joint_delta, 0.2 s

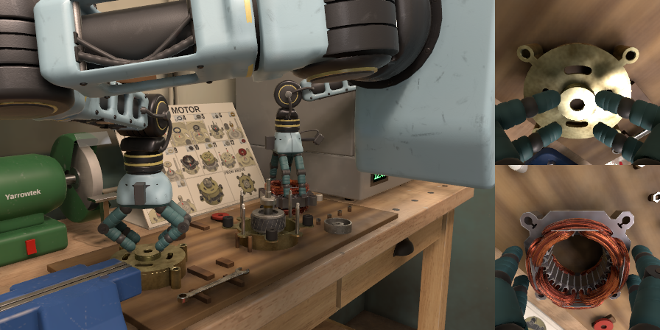R joints 89 52 -102 92 -91 77 76, 507 -265 75, 0 0 -100, -81 59 0, 112, tips 19 -66 131, 19 66 131, -19 66 131, -19 -66 132. L joints 81 49 -97 108 -100 78 -75, 443 184 52, 0 0 -100, -70 -71 0, 29, tips 18 23 109, 19 -22 109, -19 -23 109, -19 23 109. Torso joints 766. Base. Camera -135 573 318, 67 -72 -18, -74 -68 0

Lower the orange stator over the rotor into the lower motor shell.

R501500501500500501500498t500506500i500495500m500495500r500505500 Lt500500500i500500500m500499500r500500500 B500500500
